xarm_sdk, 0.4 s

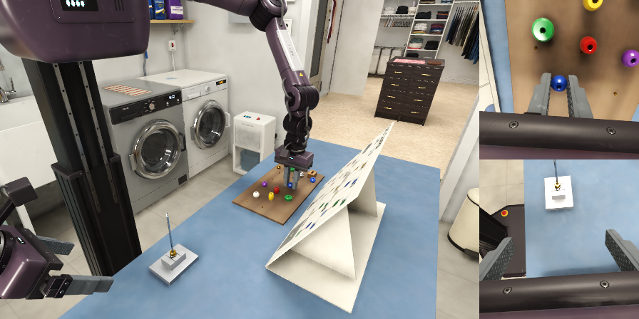R 327 -223 162, 0 67 -74, 100 0 0, 110. L 408 382 30, 0 0 -100, -100 0 0, 19. Base. Camera 704 -319 510, -52 72 -47, 81 58 0
right.set_servo_cartesian([326.6, -223.1, 161.6, -180.0, -42.1, 90.2])
right.set_gripper_position(850)
left.set_servo_cartesian([408.1, 382.2, 30.0, 179.9, 0.0, -90.0])
left.set_gripper_position(146)
base.move(0.0, 0.0, 0.0)

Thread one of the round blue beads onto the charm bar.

right.set_servo_cartesian([326.2, -223.0, 161.8, -180.0, -42.2, 90.3])
left.set_servo_cartesian([405.4, 370.1, 87.6, 179.9, 0.0, -90.0])
left.set_gripper_position(126)
